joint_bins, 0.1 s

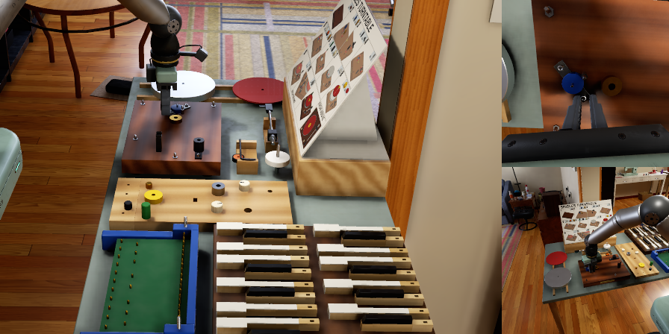R joints -58 46 -16 91 16 46 27, 432 418 824, -1 0 -100, 14 -99 0, 13. Torso joints 484. Base. Camera 543 -1275 1673, 5 86 -51, 100 -4 5

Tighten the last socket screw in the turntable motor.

137 126 140 129 117 125 90 51 128 128 128 128
